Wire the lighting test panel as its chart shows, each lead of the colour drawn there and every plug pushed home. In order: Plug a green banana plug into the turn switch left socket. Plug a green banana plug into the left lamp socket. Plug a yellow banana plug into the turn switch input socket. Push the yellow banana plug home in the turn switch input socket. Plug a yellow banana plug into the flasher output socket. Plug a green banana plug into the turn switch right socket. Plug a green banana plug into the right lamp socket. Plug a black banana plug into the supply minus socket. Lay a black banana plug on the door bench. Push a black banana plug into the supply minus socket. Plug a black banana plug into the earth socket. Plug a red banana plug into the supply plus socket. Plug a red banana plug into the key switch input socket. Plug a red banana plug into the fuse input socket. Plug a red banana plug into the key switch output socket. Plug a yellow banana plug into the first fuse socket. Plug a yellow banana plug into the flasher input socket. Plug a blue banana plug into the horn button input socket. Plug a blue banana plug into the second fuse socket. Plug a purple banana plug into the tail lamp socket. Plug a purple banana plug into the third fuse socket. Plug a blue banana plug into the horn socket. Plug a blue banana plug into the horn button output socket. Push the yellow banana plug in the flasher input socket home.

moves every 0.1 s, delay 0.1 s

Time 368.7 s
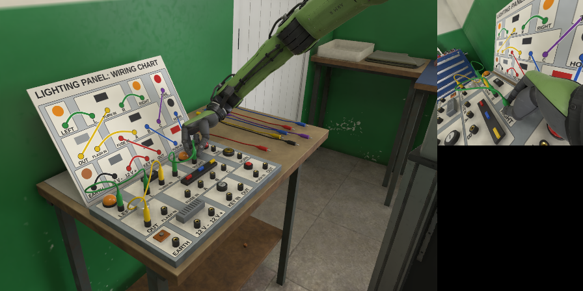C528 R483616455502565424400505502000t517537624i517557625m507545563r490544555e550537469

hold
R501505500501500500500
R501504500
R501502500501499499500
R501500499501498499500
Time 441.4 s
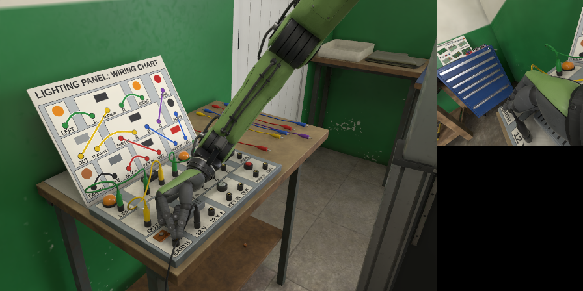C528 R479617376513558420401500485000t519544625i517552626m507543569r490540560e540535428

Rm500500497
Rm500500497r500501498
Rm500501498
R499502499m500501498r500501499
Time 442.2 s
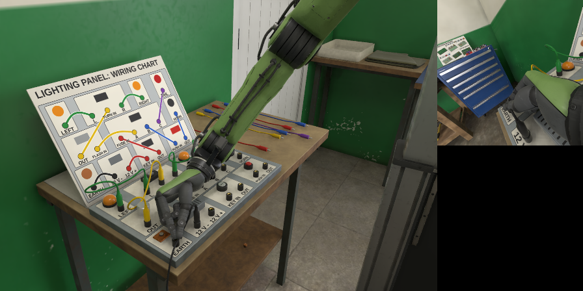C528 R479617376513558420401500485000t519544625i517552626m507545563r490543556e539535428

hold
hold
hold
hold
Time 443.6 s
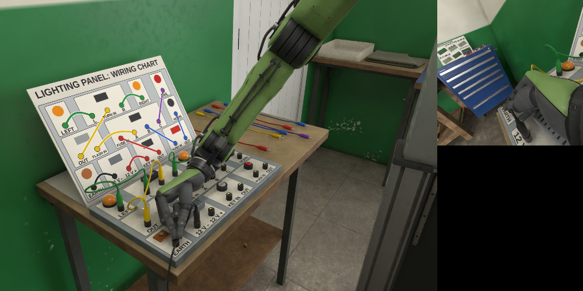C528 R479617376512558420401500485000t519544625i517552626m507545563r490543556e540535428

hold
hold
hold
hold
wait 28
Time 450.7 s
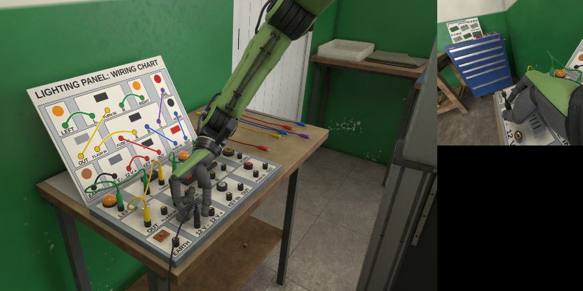C528 R488614387523574436406501467011t515528624i515565625m507544574r490540566e539523443

Rt500504500i500496500
Rt500505500i501495500
Rt500505500i501495500
Rt500504500i501494500
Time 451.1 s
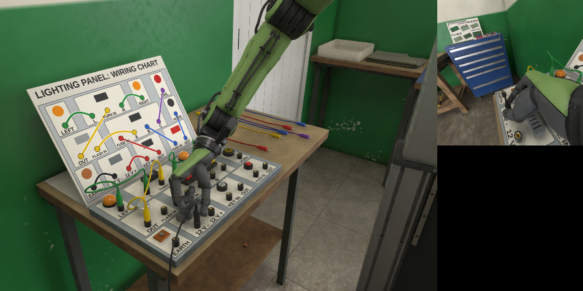C528 R488614387523574436406501467006t515532624i516561626m507544574r490540566e539523443

Rt500499500i500495500
Ri500494500
Rt500507498i501493498r500500499
Rt502522493i503482492m500500497r500500497
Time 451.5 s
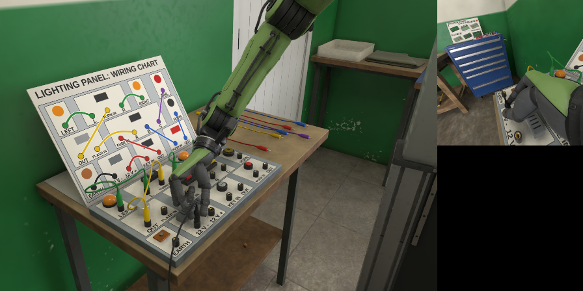C528 R488614387523574436406501467004t515531624i516557626m507544574r490540566e539523443

Rt504534485i506472484
Rt504535483i506469482m500500497r500500497
Rt504535483i507468482m500500497r500500497
Rt504534484m500500497
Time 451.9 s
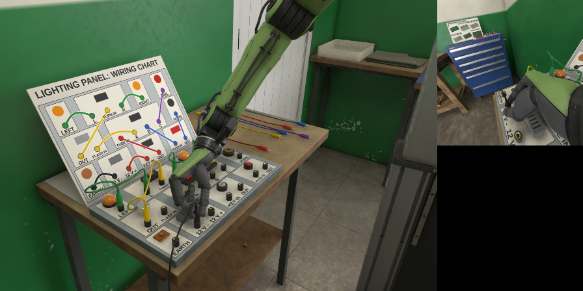C528 R488614387523574436406501467000t515535624i516556625m507544571r490540563e539523443

Rm500500497r500500497
Rm500500497r500501497
hold
Rm500500497r500501497
hold
Rm500500497r500501498
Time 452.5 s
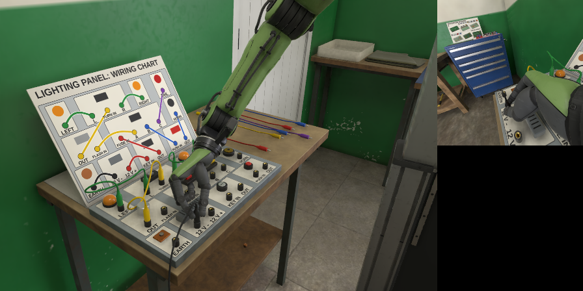C528 R488614387523574436406501467000t515535624i516556625m507544566r490541558e539523443

hold
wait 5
R500499499
R500498499500499500500
R500496500
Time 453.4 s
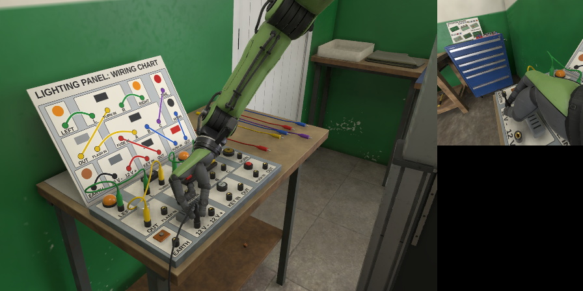C528 R488614387523574436406501467000t515535624i516556625m507544563r490542556e539523443

R499495500499498500500
R499494499499498501500
R500494499500498501500
R500493499500498500500t507534484m500501499r500501499
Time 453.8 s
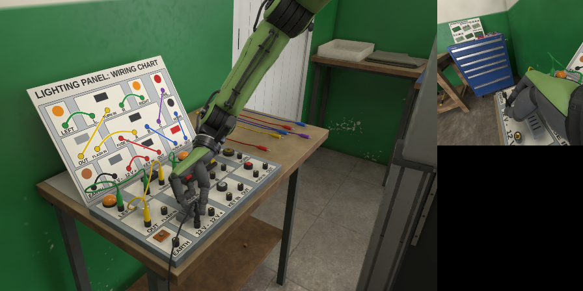C528 R488613387524574437406500465000t513535624i516556625m507544563r490542556e539522444

R500494500500498500500
R499495500500498500500
R500495500500498500500
R500495500500498500500
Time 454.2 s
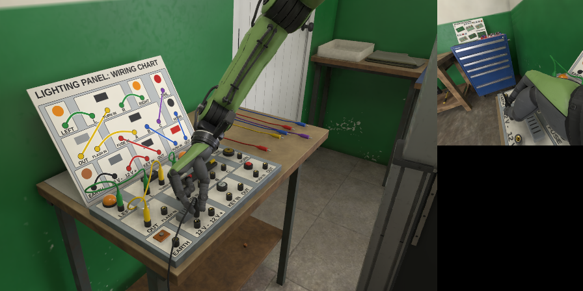C528 R488611387526574438408500462000t514535624i516556625m507545563r490543555e537520445

R500494501500498500500
R500493501500497500500
R500493500500497500500
R500494500500498500500
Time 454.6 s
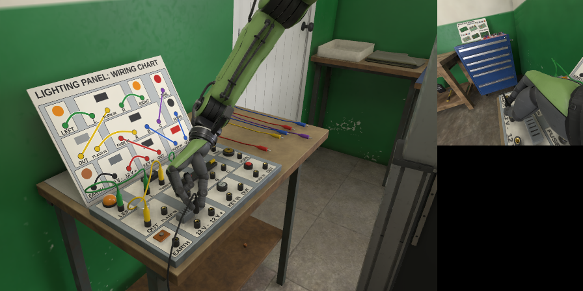C528 R488608387528574439409501459001t514535624i516556625m507545563r490543555e535517446

R500496500500498500500
hold
hold
hold
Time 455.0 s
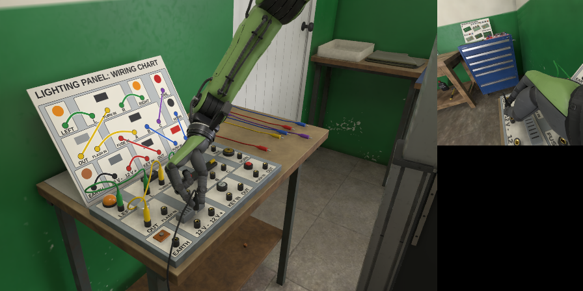C528 R488606387530574439410501456001t514535624i516556625m507545563r490543555e534516446

hold
hold
R499498497499500500500
R496495494
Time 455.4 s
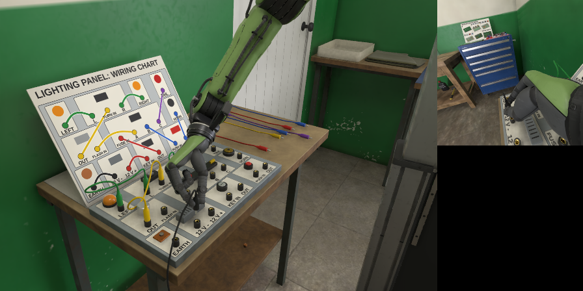C528 R488606387530574439410501456001t514535624i516556625m507545563r490543555e534516446

R492491489499500499500
R489489484498501499500
R486486478497502499500
R484485475497502499500
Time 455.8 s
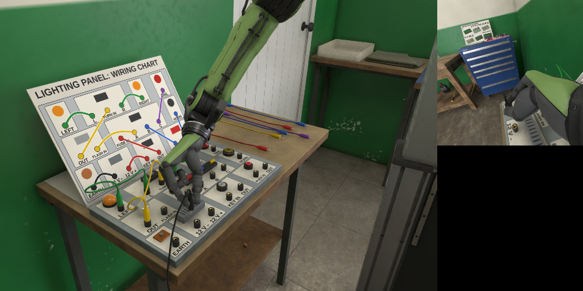C528 R485603383531572438410501456001t514535624i516556625m507545563r490543555e532515445

R483485473498503498500
R482487472499505498500
R480488471499507499500
R479488470499508500500
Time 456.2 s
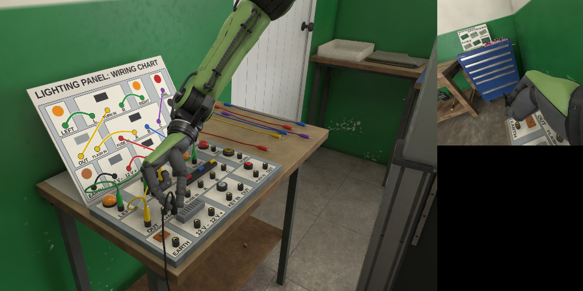C528 R478597372529569434408502461001t514535624i516556625m507545563r490543555e527513443

R479485472500508501500
R479481476
R482474483500499501500
R485469489500493501500t507533484
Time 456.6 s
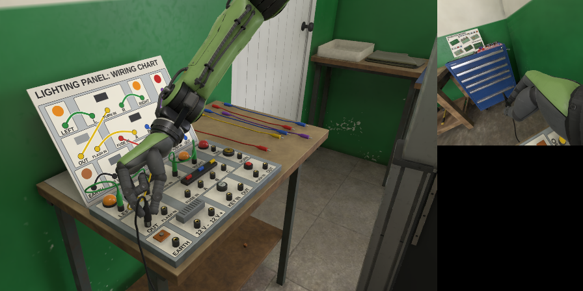C528 R468590360523569431405501470000t514535624i516556625m507545563r490543555e523512440

R491466492500488501500
R497467494500485501500
R501468495500484500500
R501469496500483499500
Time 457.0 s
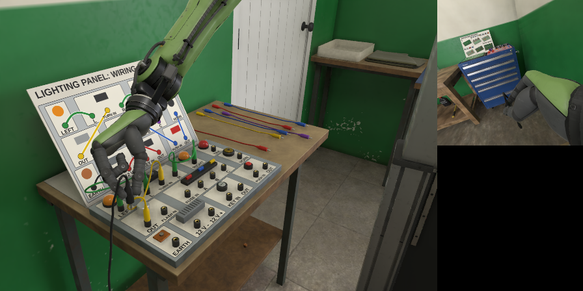C528 R464577356532570436411500455001t515535624i516556625m507545562r490543555e512500438

R500470497500483499500
R498469497500483499500
R497469499500483499500
R497469501500483500500
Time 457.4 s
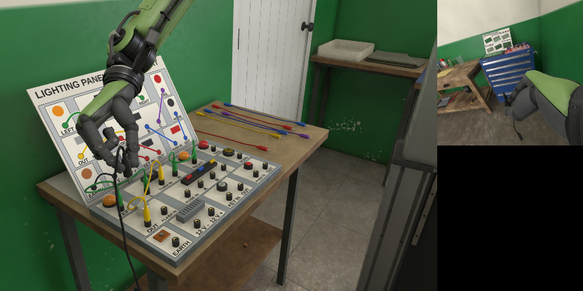C528 R465564355548569446424501435001t515535624i516556625m507545562r490543555e504487433

R499471506500483500500
R500475512500483500500
R502482520500484500500
R504488525500486500500
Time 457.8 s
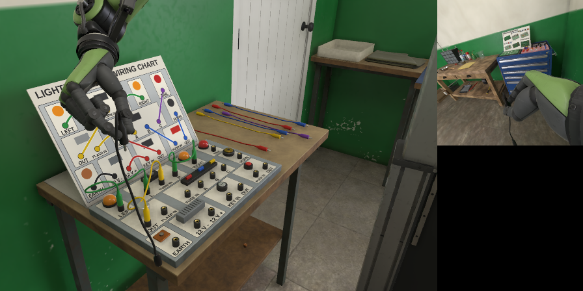C528 R465552358559570460443501418001t515535624i516556625m507545562r490543555e498477427

R504492525500488500500
R504495523500491500500
R505497520500492499500
R506498518500493499500
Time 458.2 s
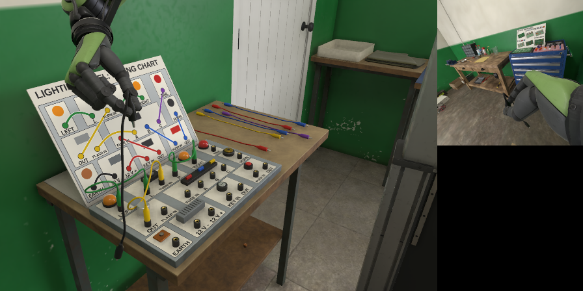C528 R467548369565570471458501409001t515535624i516556625m507545562r490543555e497475426

R505498515500494500500
R503498512500496500500
R502498509500497499500
R502499507500498499500
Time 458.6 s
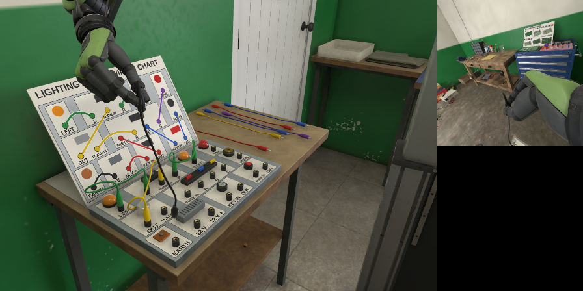C528 R469547376568570476466501406001t515535624i516556625m507545562r490543555e497475426

R502499504500498500500
R502500502
hold
hold
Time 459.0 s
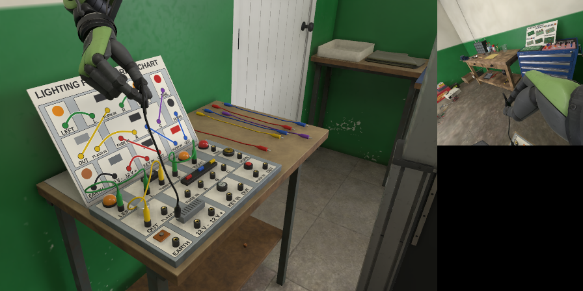C528 R470547378568569478468501405001t515535624i516556625m507545562r490543555e497475426

hold
hold
hold
hold
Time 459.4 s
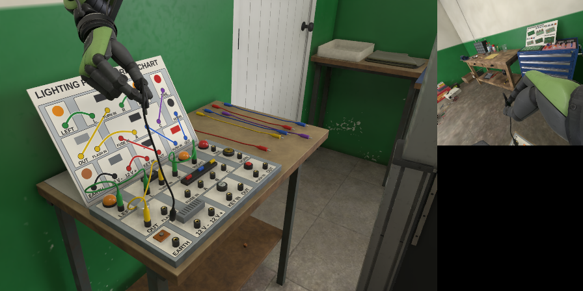C528 R470547378568569478468501405001t515535624i516556625m507545562r490543555e497475426

hold
hold
hold
hold
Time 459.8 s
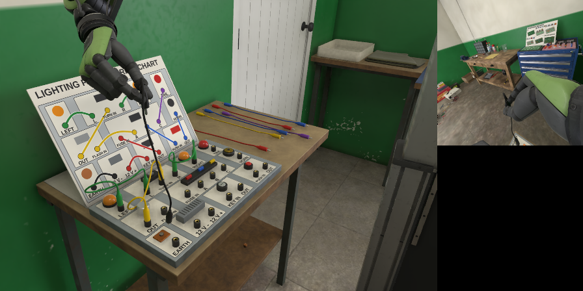C528 R470547378568569478468501405001t515535624i516556625m507545562r490543555e497475426

hold
hold
hold
hold
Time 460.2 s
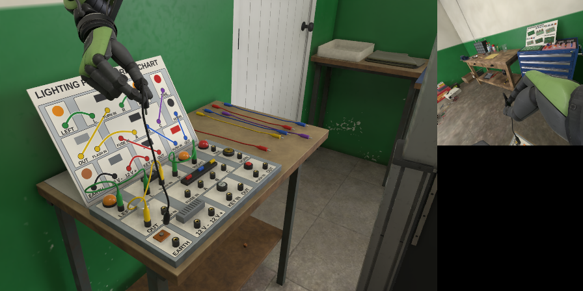C528 R470547378568569478468501405001t515535624i516556625m507545562r490543555e497475426

hold
hold
hold
hold
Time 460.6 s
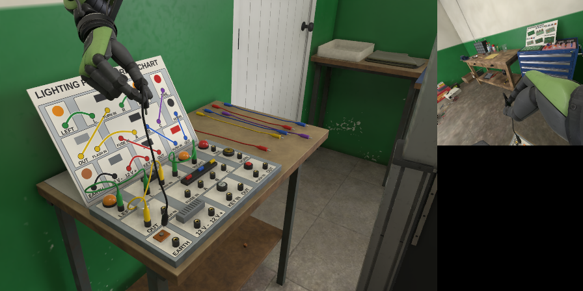C528 R470547378568569478468501405001t515535624i516556625m507545562r490543555e497475426

hold
hold
hold
hold
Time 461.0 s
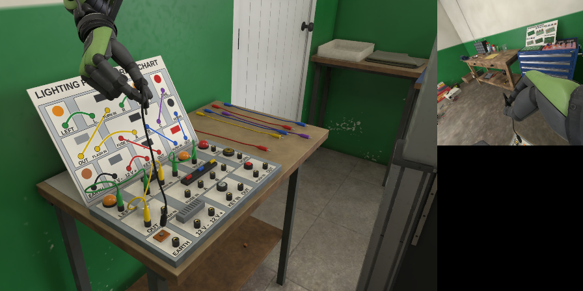C528 R470547378568569478468501405001t515535624i516556625m507545562r490543555e497475426

hold
hold
hold
hold
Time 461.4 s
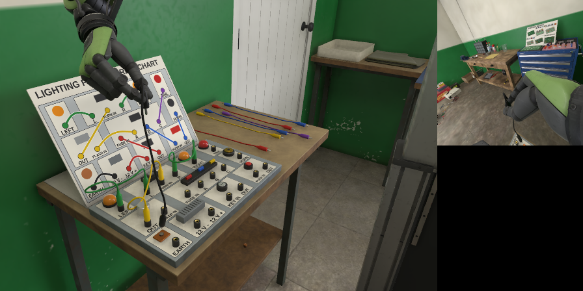C528 R470547378568569478468501405001t515535624i516556625m507545562r490543555e497475426

hold
hold
hold
hold
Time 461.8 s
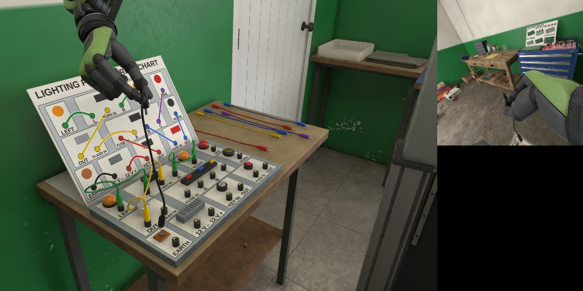C528 R470547378568569478468501405001t515535624i516556625m507545562r490543555e497475426

R503501499500499500500
R506503498500498500500
R507504497500498500500
R507503497500498500500
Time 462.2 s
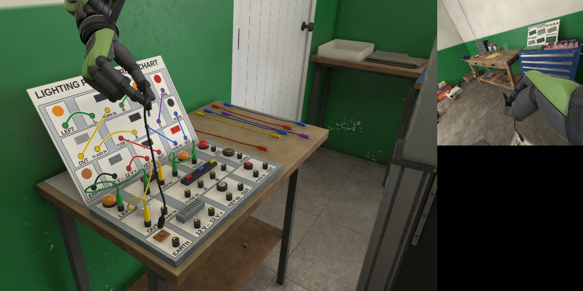C528 R472548378569569479470501405001t515535624i516556625m507545562r490543555e497475426

R507503498500497500500
R507503498
R507503497500498500500
R507503497500498500500
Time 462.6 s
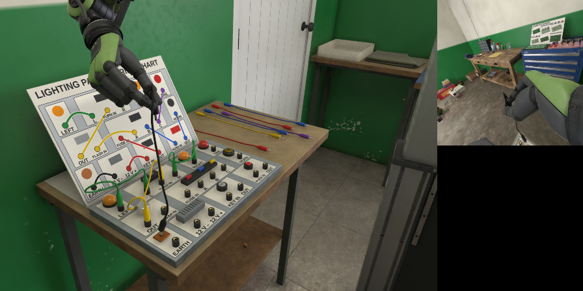C528 R474549377570569481473501404001t515535624i516556625m507545562r490543555e497474425

R507503497500498500500
R506503498500498500500
R504502499
hold
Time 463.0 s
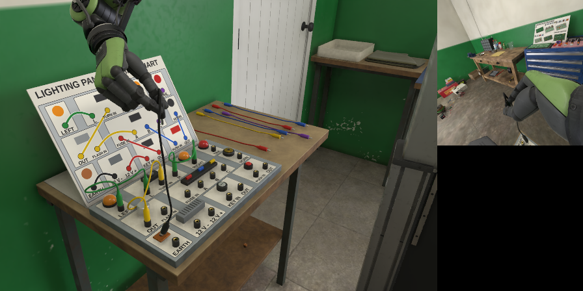C528 R477551376570569483476501403001t515535624i516556625m507545562r490543555e497474425

hold
hold
hold
hold
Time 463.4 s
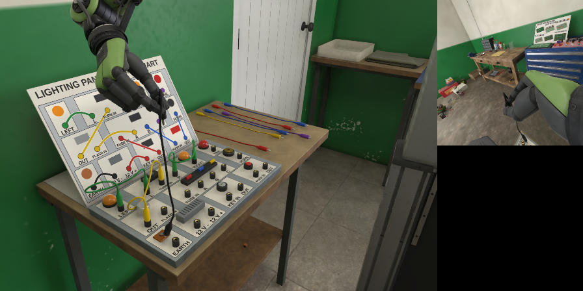C528 R477551376570569483476501403001t515535624i516556625m507545562r490543555e497474425

hold
hold
hold
hold
